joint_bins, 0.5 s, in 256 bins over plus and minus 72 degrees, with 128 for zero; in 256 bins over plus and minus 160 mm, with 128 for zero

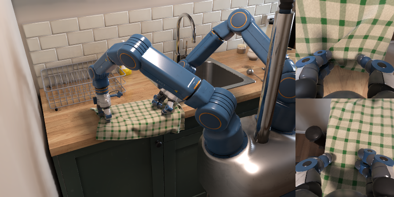R joints -22 54 10 103 27 17 2, 417 198 939, 0 62 -79, 100 0 0, 50, tips 0 -37 116, 15 36 117, -14 34 117. L joints 33 40 6 78 -28 60 -14, 475 458 937, -8 0 -100, -100 0 8, 50, tips 0 37 116, 15 -35 117, -14 -36 118. Torso joints 193. Camera -603 672 1604, 81 -33 -48, -39 -92 -5

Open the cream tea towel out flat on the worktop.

122 135 120 112 132 138 128 116 128 128 128 128 128 128 127 130 128 129 135 128 112 129 135 123 114 128 128 128 128 128 128 128 128 128 128
